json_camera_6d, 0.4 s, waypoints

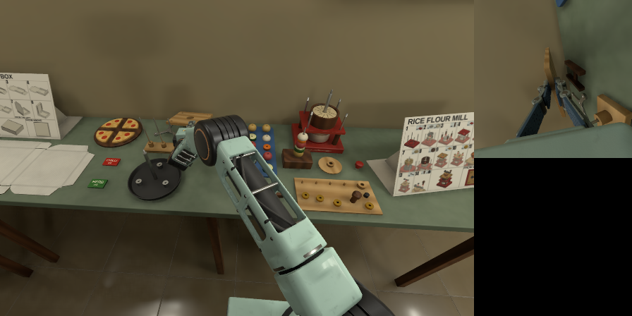R -202 -146 979, -2 -54 84, 1 84 54, 11. Base. Head 4 46. Camera 705, 0 -69 -72
{"arm": {"position": [-0.202, -0.146, 0.979], "rotation": [1.000, -0.017, 0.012, 0.008, 0.844, 0.536], "gripper": 0.011}, "base": [0.000, 0.000, 0.000], "head": [0.071, 0.804]}

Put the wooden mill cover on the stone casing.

{"arm": {"position": [-0.102, -0.212, 0.881], "rotation": [0.999, -0.028, 0.036, 0.002, 0.817, 0.576], "gripper": 0.000}, "base": [0.000, 0.000, 0.000], "head": [0.071, 0.804]}
